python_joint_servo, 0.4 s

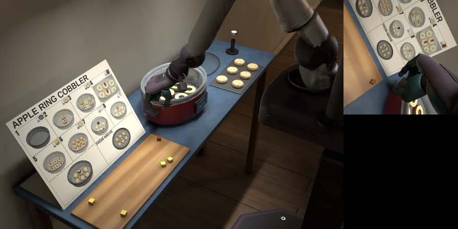R joints -31 37 -7 120 3 -15 -11, 482 189 143, 9 -15 -98, 85 52 0, 14, tips 15 26 124, 15 68 125, 6 43 74, -10 40 66, -22 39 59. Torso joints 779. Base. Camera -172 1027 890, 47 -66 -59, -82 -57 -2
arm.servo_j([-0.544, 0.654, -0.125, 2.097, 0.055, -0.264, -0.197])
arm.gripper.move(0.014)
arm.move_thumb(0.015, 0.026, 0.124)
arm.move_index(0.015, 0.068, 0.125)
arm.move_middle(0.006, 0.043, 0.074)
arm.move_ring(-0.010, 0.040, 0.066)
arm.move_little(-0.022, 0.039, 0.059)
torso.move(0.779)
base.move(0.000, 0.000, 0.000)

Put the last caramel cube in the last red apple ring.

arm.servo_j([-0.553, 0.897, -0.087, 2.037, 0.054, -0.452, -0.184])
arm.move_little(-0.021, 0.039, 0.059)
